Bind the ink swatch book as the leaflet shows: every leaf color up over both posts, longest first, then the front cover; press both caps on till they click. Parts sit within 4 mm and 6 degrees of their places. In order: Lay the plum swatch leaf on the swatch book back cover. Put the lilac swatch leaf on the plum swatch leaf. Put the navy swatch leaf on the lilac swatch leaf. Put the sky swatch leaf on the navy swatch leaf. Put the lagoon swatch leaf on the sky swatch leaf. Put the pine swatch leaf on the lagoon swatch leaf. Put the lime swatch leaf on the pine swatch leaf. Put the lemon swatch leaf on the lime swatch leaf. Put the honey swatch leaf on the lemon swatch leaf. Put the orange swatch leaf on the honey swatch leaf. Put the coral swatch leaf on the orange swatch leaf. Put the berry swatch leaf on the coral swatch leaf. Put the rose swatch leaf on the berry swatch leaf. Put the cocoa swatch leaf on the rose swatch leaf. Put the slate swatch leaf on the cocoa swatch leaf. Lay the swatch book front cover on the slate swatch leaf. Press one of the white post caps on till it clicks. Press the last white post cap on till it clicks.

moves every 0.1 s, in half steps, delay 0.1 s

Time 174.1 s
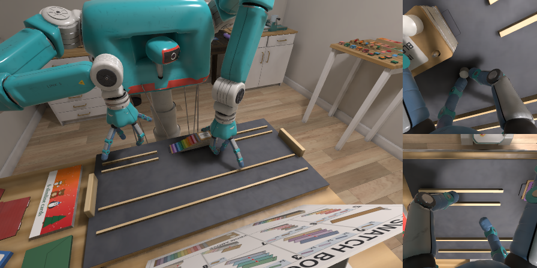C540 R447598361500600500590500456045t500471623i596500608m500529623r404500608e376550347 L517614366496600498581504559008t500507623i600500605m500485626r405500609e537497396

L501460498498510499500
L499450502501520498500i499500501
L498448508501534498500
L495456509501542498500i502500498
L496472505498528499500
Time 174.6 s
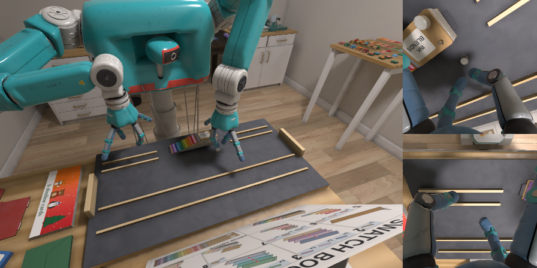C540 R447598361500600500590500456045t500471623i596500608m500529623r404500608e376550347 L517604366497600499588503547008t500507623i597500607m500485626r402500606e540490401

L499488504500510500500
L499496502
hold
hold
hold
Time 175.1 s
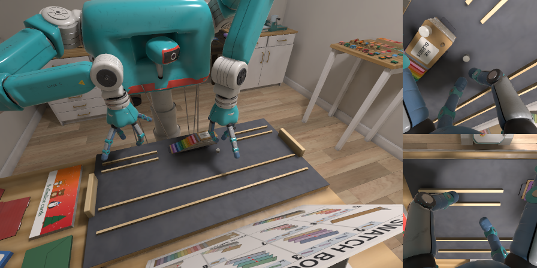C540 R447598361500600500590500456045t500471623i596500608m500529623r404500608e376550347 L517601366497600499594503535008t500507623i595500608m500485626r402500606e542488402

L497498503500518500500t500512500i469500515m500497498r534500517
L497498503499538497500i465500515r538500517
L497496503499550497500i469500511
L497494503499552497500i481500503r518500503
L497496503501554498500i486500501r513500501
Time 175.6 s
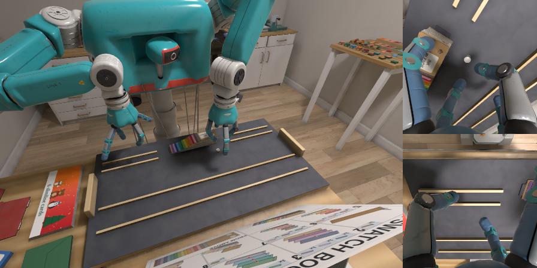C540 R447598361500600500590500456045t500471623i596500608m500529623r404500608e376550347 L517601367498600499600502503023t500518623i561500623m500482624r439500623e544490402

L494496505501554498500i487500500r512500500
L495498503499550497500i487500500r511500500
L495496503499546497500i488500500r511500500
L497500503501536498500i488500500r512500500
L499506504500524500500i488500500r512500500
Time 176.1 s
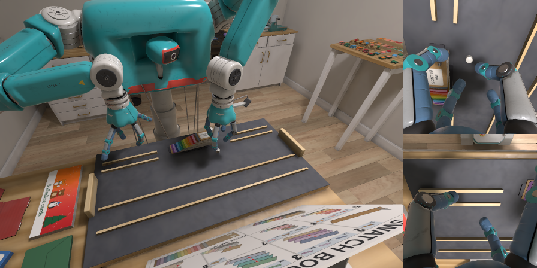C540 R447598361500600500590500456045t500471623i596500608m500529623r404500608e376550347 L515601367500600500593500463023t500519623i544500623m500482624r454500623e546491402

L499514502500512500500i488500500r512500500
L497520501i488500500r512500500
L499522502i488500500r513500500
L501518503i488500500r513500500
L499510502t500499500i497500500m500501499r505500499
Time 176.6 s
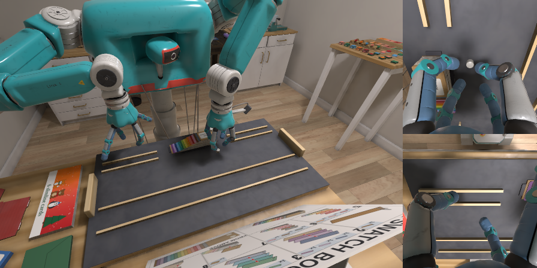C540 R447598361500600500590500456045t500471623i596500608m500529623r404500608e376550347 L515607367500600500590500456023t500519623i525500623m500482624r474500624e546496399

L499504502t500491496i490500495m500512494r511500495
L499500502t500500501i496500500m500499500r504500500
Lt500497499i493500498m500505498r507500498
Lt500491495i485500493m500512493r515500493
Lt500503500i500500501m500495501r500500501
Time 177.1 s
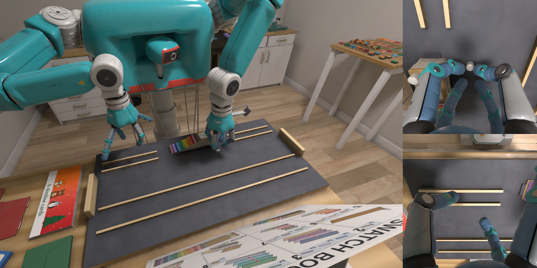C540 R447598361500600500590500456045t500471623i596500608m500529623r404500608e376550347 L515608367500600500590500456014t500515622i517500621m500487621r483500621e545496399

Lt500506502m500492503
Lm500489505
Li504500502
L498494499
hold
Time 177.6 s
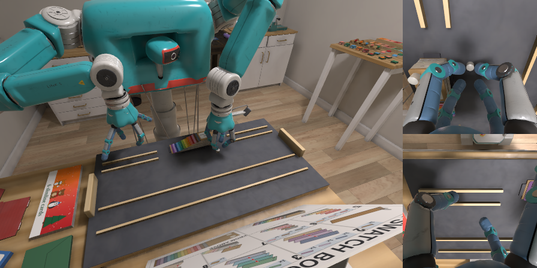C540 R447598361500600500590500456045t500471623i596500608m500529623r404500608e376550347 L515608367500600500590500456023t500518623i518500623m500482623r482500623e545496399

hold
hold
L499504502
L499518502500502500500
L499528502
L500528500
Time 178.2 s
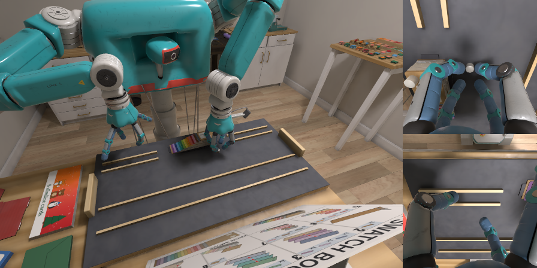C540 R447598361500600500590500456045t500471623i596500608m500529623r404500608e376550347 L515611367500600500589500455023t500518623i518500623m500482623r482500623e545498398

L500520500
L499510502
L499502502
L499498502
hold
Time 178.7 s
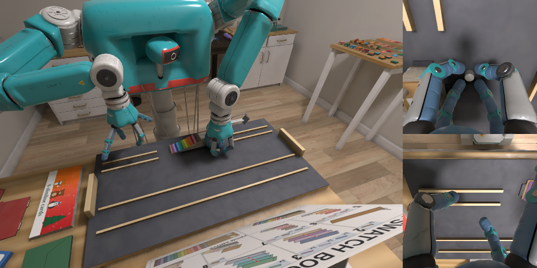C540 R447598361500600500590500456045t500471623i596500608m500529623r404500608e376550347 L515615367500600500589500455023t500518623i518500623m500482623r482500623e544501396

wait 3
Lt500496500i495500500m500505500r504500500
L499494502e510500503
Lt500496500i495500500m500505500r505500500e510500503
Lt500496500i495500500m500505500r505500500
Lt500496500i495500500m500505500r505500500
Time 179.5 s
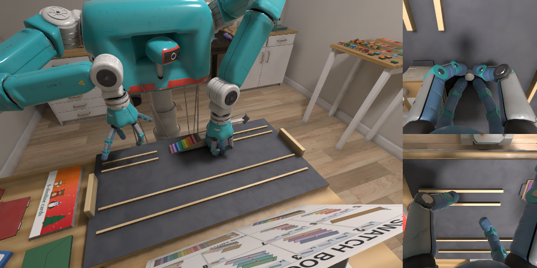C540 R447598361500600500590500456045t500471623i596500608m500529623r404500608e376550347 L515615367500600500589500455015t500514623i514500623m500486623r485500623e545502396

Li498500500m500502500r503500500
Lt500498498i495500497m500505497r505500497
Lt500494496i490500494m500510494r510500494
Li490500494m500511494
Lm500509495
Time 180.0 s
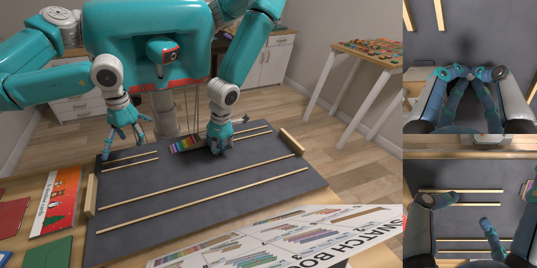C540 R447598361500600500590500456045t500471623i596500608m500529623r404500608e376550347 L515615367500600500589500455009t500512622i511500623m500489623r489500623e545502396

L499494502e508502502
L499490502e513502504
L502480501
L499470504
L490446520
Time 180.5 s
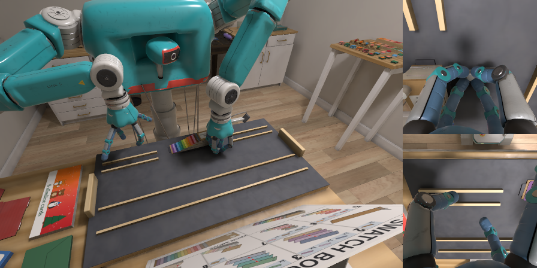C540 R447598361500600500590500456045t500471623i596500608m500529623r404500608e376550347 L515613367500600500589500455008t500511622i511500622m500490622r489500622e547501397

L483428535
L478442545
L477468547
L482492536500500500500
L489504524
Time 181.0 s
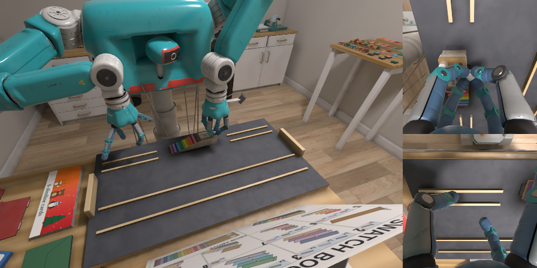C540 R447598361500600499590500456045t500471623i596500608m500529623r404500608e376550347 L511601376500600500589500455008t500511622i511500622m500490622r489500622e545489403

hold
L498500506
hold
hold
hold
L504498501
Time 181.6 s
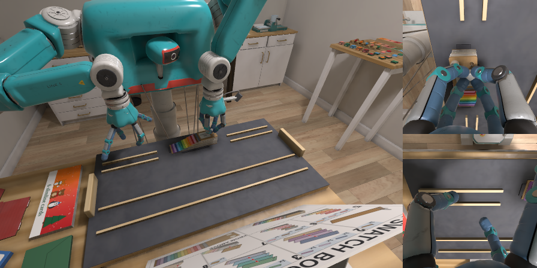C540 R447598361500600500590500456045t500471623i596500608m500529623r404500608e376550347 L510602379500600500589500455008t500511622i511500622m500490622r489500622e543488403

L508500500
L508502500
L506502500
hold
L499498502
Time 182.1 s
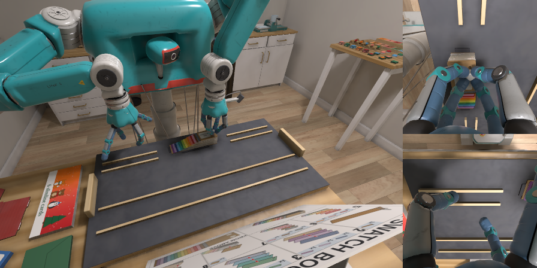C540 R447598361500600500590500456045t500471623i596500608m500529623r404500608e376550347 L511603378500600500589500455008t500511622i510500622m500490622r489500622e544489403

Li492501496m500508496r509501495
hold
hold
Li492501496r509501495
L501498503i492501496r509501495
Li492501496r509501495
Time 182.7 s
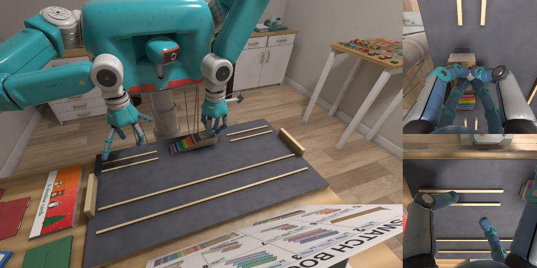C540 R447598361500600500590500456045t500471623i596500608m500529623r404500608e376550347 L511603379500600500589500455008t500511622i511500622m500490622r489500622e544489402

L501502503i492501495r509501495
L499504502i492501495r509501495
L499502502i492502496r509502495
L499502502i492502496r509502495
L499502502t500494497i492502496r509502495
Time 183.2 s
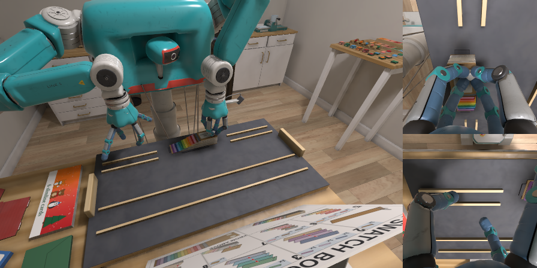C540 R447598361500600500590500456045t500471623i596500608m500529623r404500608e376550347 L512605379500600500589500455008t500512622i511500622m500490622r489500622e543490402

L500502500i491502496r509502495
Lt500498499r505500498
Lt500499500i495500498m500504498r504500499
hold
L499500502
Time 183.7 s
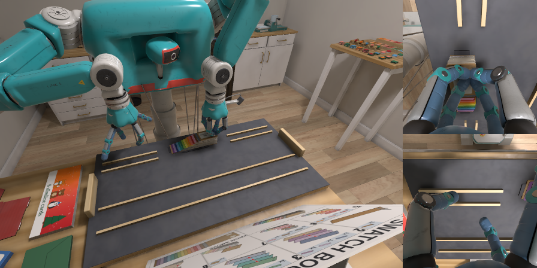C540 R447598361500600499590500456045t500471623i596500608m500529623r404500608e376550347 L512605379500600500589500455003t500509621i508500621m500492621r492500621e543490402

Lt500497499i494500497m500506497r505500497
Lt500497498i493500496m500507496r507500496
Lt500498499i494500497m500505497r505500497
Lt500503501i501500500m500499500r499500500
Lt500509502i508500502m500492502r492500502
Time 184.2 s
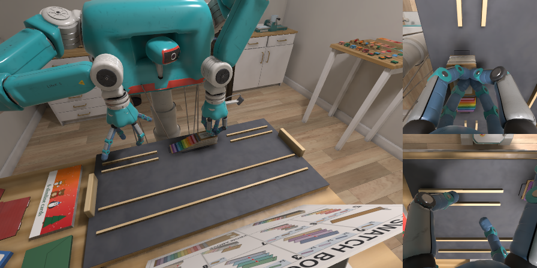C540 R447598361500600500590500456045t500471623i596500608m500529623r404500608e376550347 L511605379500600500589500455002t500508621i508500621m500492621r492500621e543490402

L499498502t500510502i510500502m500489502r490500502
Li510500502m500490502r491500502
Li505500501
hold
Lm500499500
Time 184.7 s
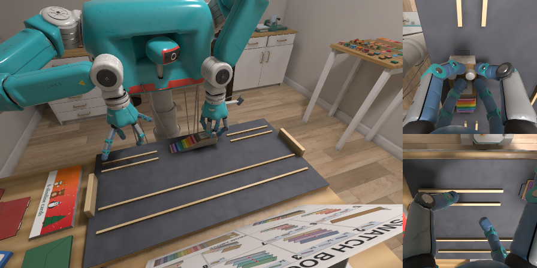C540 R447598361500600500590500456045t500471623i596500608m500529623r404500608e376550347 L511605379500600500589500455023t500518623i518500623m500482623r482500623e543490401

L500492500
L501486503
L501482503
L499484502
hold
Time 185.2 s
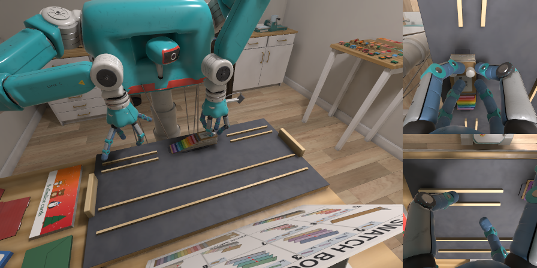C540 R447598361500600500590500456045t500471623i596500608m500529623r404500608e376550347 L512603379500600500589500455024t500519623i518500623m500481623r481500623e544489402

hold
hold
L499488502
L499478502
L505466506
L514458510
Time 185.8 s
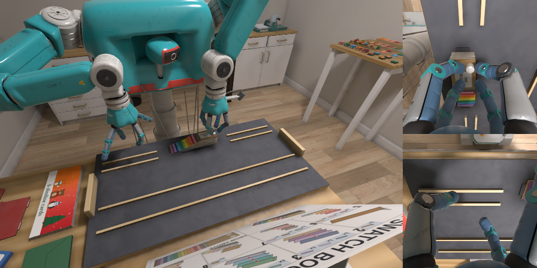C540 R447598361500600500590500456045t500471623i596500608m500529623r404500608e376550347 L512600379500600500589500455024t500519623i518500623m500481623r481500623e545488404

L537450522
L563446534e587480564
L584452547e625506583
L591462551e634530594
L577474543e604532584
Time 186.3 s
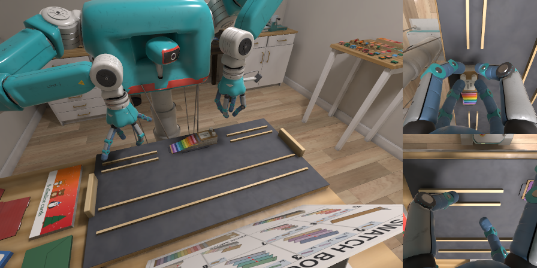C540 R447598361500600500590500456045t500471623i596500608m500529623r404500608e376550347 L527588387500600499589500455024t500519623i518500623m500481623r481500623e563483418

L558484530e564522564
L536492519e536514538
L519496512e521512521
hold
L501496503
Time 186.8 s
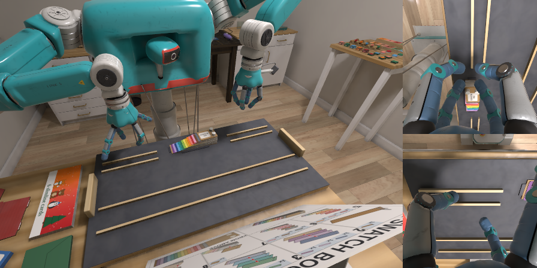C540 R447598361500600500590500456045t500471623i596500608m500529623r404500608e376550347 L538586393500600499589500455024t500519623i518500623m500481623r481500623e580489433

hold
hold
L478510489
L451526476
L421544459
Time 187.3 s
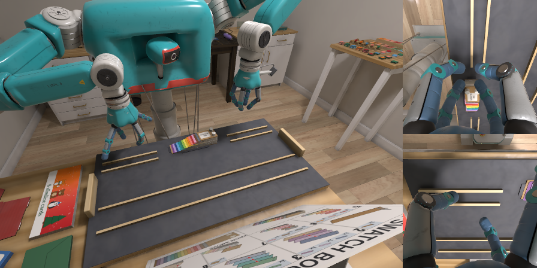C540 R447598361500600499590500456045t500471623i596500608m500529623r404500608e376550347 L535588391500600500589500455024t500519623i518500623m500481623r481500623e579489431

L405554450
L409552455
L427540465
L449526476
L469514486e470510474
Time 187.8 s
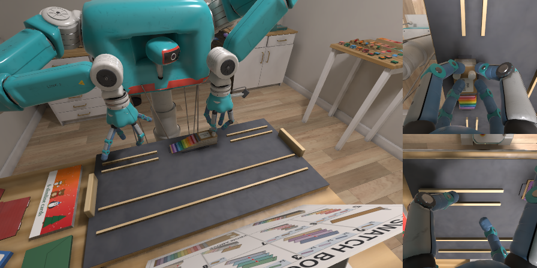C540 R447598361500600499590500456045t500471623i596500608m500529623r404500608e376550347 L514601380500600500589500455024t500519623i518500623m500481623r481500623e562497407

L487504494
L496498499
hold
hold
L502498501t500496500i495500500m500504500r505500500
L504498499t500495500i494500500m500505500
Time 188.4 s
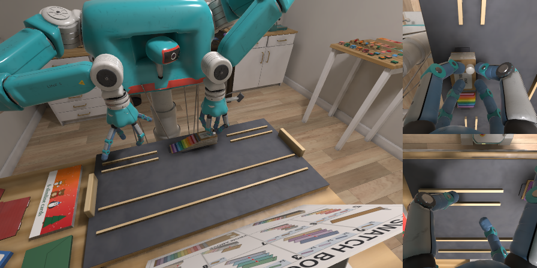C540 R447598361500600500590500456045t500471623i596500608m500529623r404500608e376550347 L511602379500600500589500455023t500518623i518500624m500482623r482500623e558499403

Lt500495500i494500500m500505500r506500500
Lt500495500i494500500m500505500r506500500
Lt500495500i495500500m500505500r506500500
Lt500495500i496500499m500505500
Lt500497499i493500497m500505498r506500497
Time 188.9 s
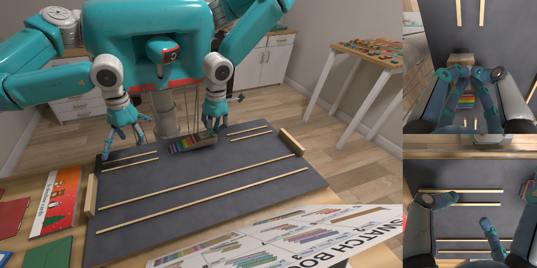C540 R447598361500600500590500456045t500471623i596500608m500529623r404500608e376550347 L512603378500600500589500455008t500510623i510500624m500488623r490500624e558499404

Lt500489493i482500489m500517490r518500489
Lt500499500i499500500m500502500r501500500
Li502500501
L499498502
L499504502
L499510502
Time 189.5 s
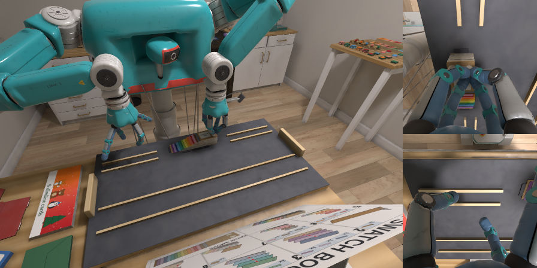C540 R447598361500600500590500456045t500471623i596500608m500529623r404500608e376550347 L512603378500600500589500455004t500509624i508500623m500491624r492500624e558499403

L499510502
L501510503
L501512503
Li499500500
L501508503
hold
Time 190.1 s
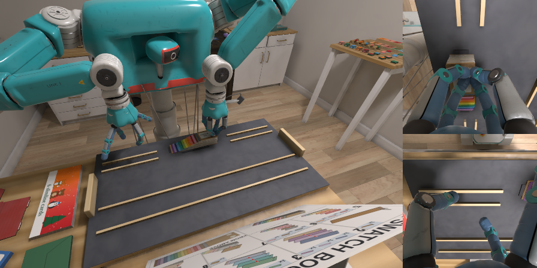C540 R446598361500600499590499456045t500471623i596500608m500529623r404500608e376550347 L512604378500600499589500455004t500509624i509500623m500491623r492500623e558500403

hold
L501506503
Lt500498499r500500499
Lm500502500
Li498500500
Li498500501r501500500
hold
Lt500498499
hold
L502512501
L502514501t500499500i499500500
L502516501
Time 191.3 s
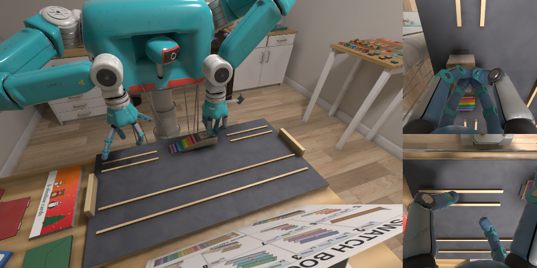C540 R446598361500600499590499456045t500471623i596500608m500529623r404500608e376550347 L512604378500600499589500455003t500509623i508500624m500492624r491500623e558500403

Li499500499m500502499
Lr502500499
Lt500499499
Li498500500r502500500
Lt500498499
Lm500503500
hold
L500500500t500503499i503500500m500498500r497500500
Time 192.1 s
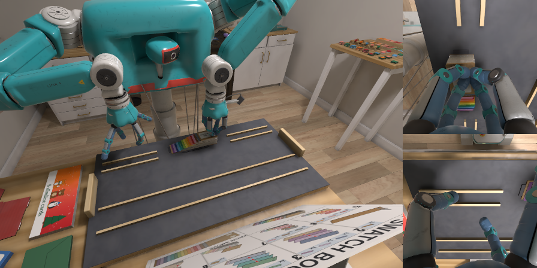C540 R446598361500600499590499456045t500471623i596500608m500529623r404500608e376550347 L512604378500600499589500455003t500509623i509500623m500492623r492500623e558501403

L502504501t500511499i510500500m500490499r489500499
L501510503i512500500m500488499r488500499
L501504504t500507500i512500501m500488500r492500500
L499494502t500502501m500492501
L499480502i501500501m500498501
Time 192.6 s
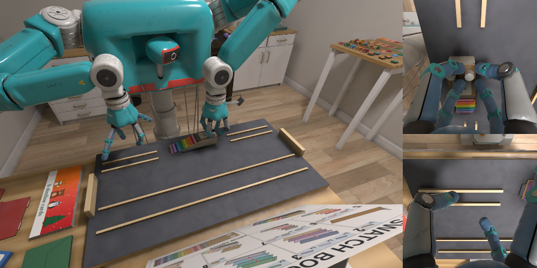C540 R447598361500600500590500456045t500471623i596500608m500529623r404500608e376550347 L512606378500600500589500455024t500519622i520500623m500481622r482500623e558501402

L503470503i498500500m500501501
L516458509
L535448517m500502500
L566446531
L592450541
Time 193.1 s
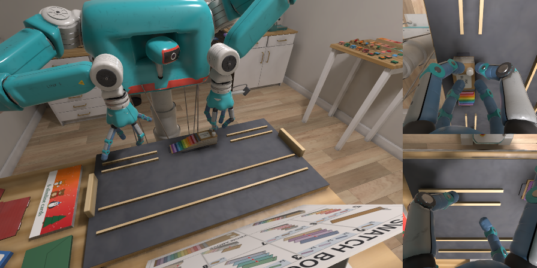C540 R447598361500600500590500456045t500471623i596500608m500529623r404500608e376550347 L517596381500600499589500455024t500519623i519500623m500481623r481500623e562496408

L597460545
L586470541e561486586
L560480529
L536488518
L516494509
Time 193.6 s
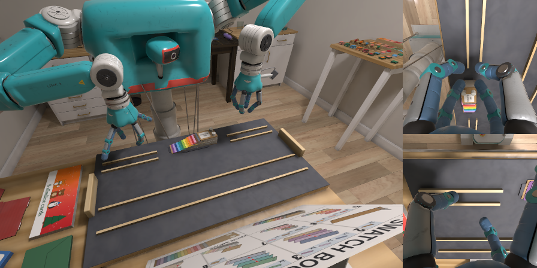C540 R447598361500600500590500456045t500471623i596500608m500529623r404500608e376550347 L538588390500600499589500455024t500519623i519500623m500481623r481500623e580491430

hold
hold
hold
L476510489
L448524478
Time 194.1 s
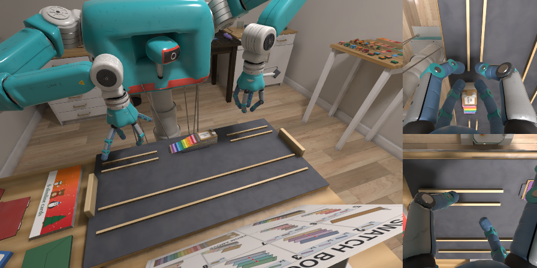C540 R447598361500600500590500456045t500471623i596500608m500529623r404500608e376550347 L539588391500600499589500455024t500519623i519500623m500481623r481500623e581491432

L419538464
L400548459500498500500e419522396
L403546462
L422536469
L448522480
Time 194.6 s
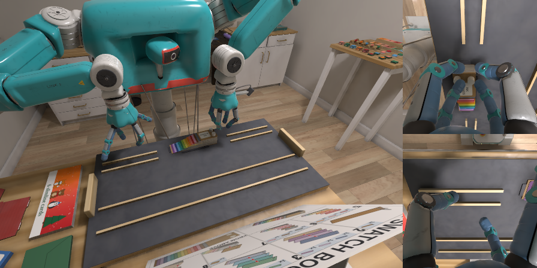C540 R446598361500600500590500456045t500471623i596500608m500529623r404500608e376550347 L517600381500600500590500455024t500519623i519500623m500481623r481500623e565496410

L469514491
L487506496
L496500499
hold
hold
L499498502
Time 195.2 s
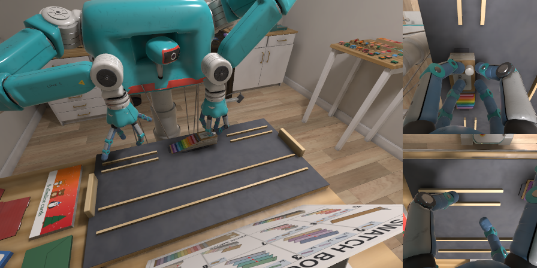C540 R447598361500600500590500456045t500471623i596500608m500529623r404500608e376550347 L511603378500600500590500456024t500519623i519500623m500481623r481500623e558500403

L501504503502502501500
L501510503
L501510503
L499506502
hold
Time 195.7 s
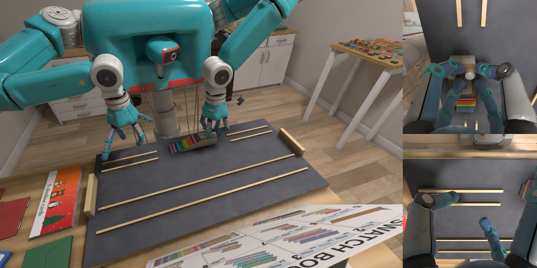C540 R447598361500600500590500456045t500471623i596500608m500529623r404500608e376550347 L512606378500600501589501455024t500519623i519500623m500481623r481500623e558502402

L499498502
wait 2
Lt500495500i495500500m500505500r504500500
hold
Lt500494500i495500500m500505500r505500500
Lt500494500i495500500m500505500r505500500
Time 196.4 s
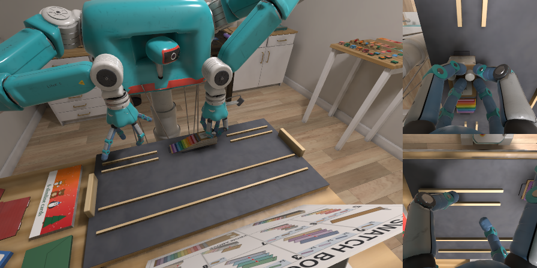C540 R447598361500600500590500456045t500471623i596500608m500529623r404500608e376550347 L512606379500600501589501455016t500515623i515500623m500485623r484500623e558502402

Li495500500m500505500r505500500
Lt500499499i499500499m500501499r502500499
Lt500496497i494500497m500506497r505500497
Lt500492495i490500494m500510494r509500495
Lt500495497i493500496m500507496r505500497
L499494502m500506497
Li494500497
L499492502
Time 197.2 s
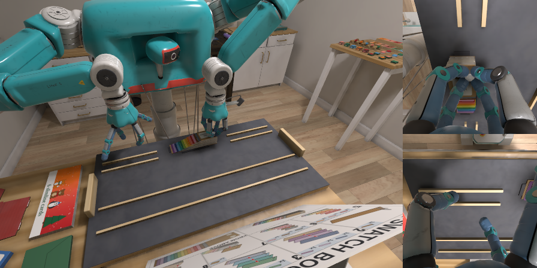C540 R447598361500600500590500456045t500471623i596500608m500529623r404500608e376550347 L512606379500600501589501455009t500511623i511500622m500489622r489500622e558502402

hold
L500494500
L500494500
hold
hold
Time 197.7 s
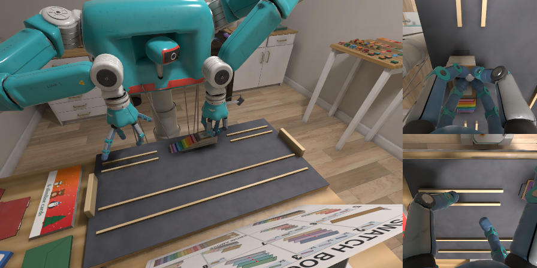C540 R447598361500600500590500456045t500471623i596500608m500529623r404500608e376550347 L512605378500600501589501455009t500511623i511500622m500489623r489500622e558502402

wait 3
L499498502
hold
L499500502
hold
L499500502
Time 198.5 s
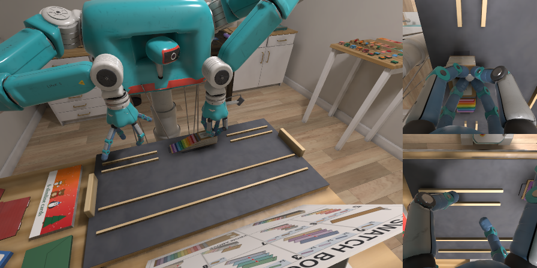C540 R447598361500600500590500456045t500471623i596500608m500529623r404500608e376550347 L512606379500600501589501455009t500511623i511500622m500489623r489500622e558502402

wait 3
Lt500498499i497500499m500503498r502500499
Lt500499500i499500500m500501500r501500500
Lt500501500i501500500m500498500r498500500
Lt500503500i503500500m500497500r497500500
Lt500504500i504500500m500496500r496500500
Lt500504500i504500500m500496500r496500500
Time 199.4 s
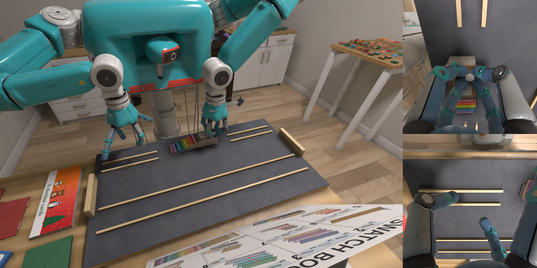C540 R447598361500600500590500456045t500471623i596500608m500529623r404500608e376550347 L512606379500600501589501455013t500513623i513500623m500486623r486500622e558502402

Lt500504500i504500500m500496500
Lr498500501
Lr498500501
hold
Li501500500
hold
L499492502
L499486502
